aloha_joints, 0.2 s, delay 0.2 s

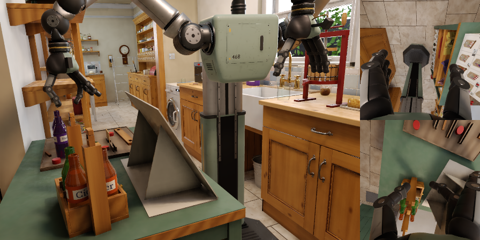R joints 10 138 -55 98 -44 42 -34, 233 -707 1110, 0 1 -100, -52 85 0, 40, tips 0 -30 145, 23 101 131, 0 28 146, -23 99 132. L joints 128 3 -105 90 -77 38 -94, 483 -42 1176, 0 0 -100, 0 -100 0, 126, tips 0 76 145, 23 -74 147, 0 -74 147, -23 -74 147. Torso joints 780. Base. Camera 1136 -601 1227, -93 27 -23, 29 96 -5
[2.229, 0.060, -1.836, 1.573, -1.349, 0.656, -1.642, 1.00, 0.000, 0.076, 0.145, 0.023, -0.074, 0.147, 0.000, -0.074, 0.147, -0.023, -0.074, 0.147, 0.179, 2.404, -0.964, 1.710, -0.765, 0.726, -0.596, 0.32, 0.000, -0.030, 0.145, 0.023, 0.101, 0.131, 0.000, 0.028, 0.146, -0.023, 0.099, 0.132, 0.780, 0.000, 0.000, 0.000]

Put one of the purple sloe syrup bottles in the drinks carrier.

[2.229, 0.059, -1.836, 1.573, -1.349, 0.656, -1.643, 1.00, 0.000, 0.076, 0.145, 0.023, -0.074, 0.147, 0.000, -0.074, 0.147, -0.023, -0.074, 0.147, 0.238, 2.447, -1.217, 1.714, -0.619, 0.731, -0.990, 0.32, 0.000, -0.030, 0.145, 0.023, 0.104, 0.128, 0.000, 0.028, 0.146, -0.023, 0.102, 0.129, 0.780, 0.000, 0.000, 0.000]
